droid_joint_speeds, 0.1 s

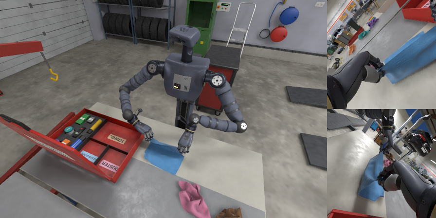R joints 21 48 -38 110 94 -52 -58, 434 -109 108, 12 35 -93, 11 92 37, 0, tips 14 45 122, 21 57 126, 4 54 124, -13 50 122, -28 53 109. L joints 30 43 -57 131 13 -84 59, 440 126 112, 8 0 -100, -99 14 -8, 0, tips 15 -45 122, 21 -55 125, 4 -55 124, -13 -52 122, -28 -53 109. Torso joints 768. Base. Camera 1011 228 982, -69 -28 -67, -38 92 1

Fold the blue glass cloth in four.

[-0.15, 0.05, -0.03, 0.21, -0.80, 0.47, 1.02, 1.00, 0.000, 0.000, 0.000, 0.000, 0.000, 0.000, 0.000, 0.000, 0.000, 0.000, 0.000, 0.000, 0.000, 0.000, 0.000, 0.08, -0.05, 0.05, -0.19, 0.10, 0.10, -0.09, 1.00, 0.000, 0.000, 0.000, 0.000, 0.000, 0.000, 0.000, 0.000, 0.000, 0.000, 0.000, 0.000, 0.000, 0.000, 0.000, 0.000, 0.000, 0.000, 0.00]
